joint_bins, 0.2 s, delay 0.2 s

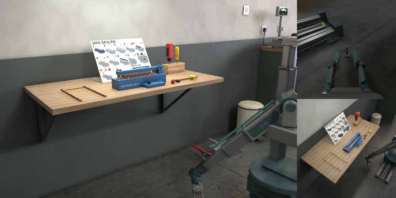R joints 53 44 165 165 59 -82 42, 499 -270 47, 51 73 -46, 82 -58 0, 36. Torso joints 230. Base. Camera 1687 866 1227, -55 -79 -27, -82 58 -1

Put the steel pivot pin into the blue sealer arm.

126 126 130 130 129 130 127 96 128 128 128 128
